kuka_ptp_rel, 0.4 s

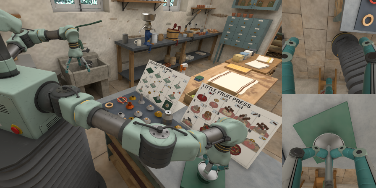R joints 86 108 -95 60 -115 99 -108, 118 -803 958, 0 0 -100, -87 -49 0, 6, tips 0 -11 132, 9 6 132, -9 6 132. L joints 107 25 -90 93 -114 118 -60, 496 90 1125, 0 0 -100, 0 -100 0, 142, tips 0 82 147, 71 -41 147, -71 -41 147. Torso joints 401. Base. Camera -293 -593 1550, 81 22 -55, 28 -96 4

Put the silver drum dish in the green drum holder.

R: PTP_REL {A1 0.67, A2 -0.44, A3 -2.35, A4 -0.37, A5 1.22, A6 -1.64, A7 0.72}
R: GRIP(8.5)
